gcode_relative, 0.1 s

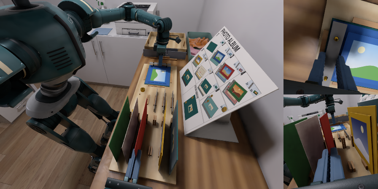R 426 -255 928, -1 100 0, 100 1 0, 2. L 442 308 896, 0 0 -100, 1 -100 0, 21. Base. Camera 476 -388 1316, -15 69 -71, 98 20 -2

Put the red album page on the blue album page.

T1 G91 G1 X0.3 Y0.7 Z12.8 A0.0 B0.0 C0.0 S0.0
T2 G91 G1 X0.1 Y-0.1 Z-2.0 A0.0 B0.0 C0.0 S10.3
